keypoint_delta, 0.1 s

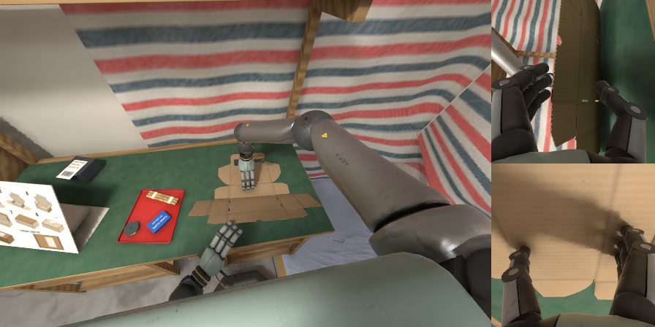R 3 711 510, 0 100 -1, 16 -1 -99, 126, tips 0 -76 145, 23 74 146, 0 74 147, -23 74 146. L -39 614 186, 61 0 79, 0 100 0, 69, tips 0 44 145, 23 -43 147, 0 -43 147, -23 -43 147. Base. Head -10 50. Camera 1468, 0 77 64, 100 0 0

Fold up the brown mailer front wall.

R500505499500499502500501502t500502501i500497502m500498501r500498501 L500500500500505501500496501t500501500i500500500m500500500r500500500 B500500500
